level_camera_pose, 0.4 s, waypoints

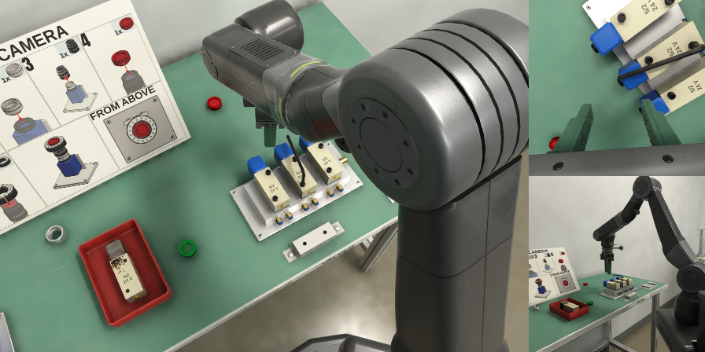R 7 656 456, 0 100 0, -1 0 -100, 54. Base. Camera 1594, -1 88 47, 100 1 0
R502664364500600500499500400054 B500500500

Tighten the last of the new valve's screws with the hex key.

R507660356495600496567500426029
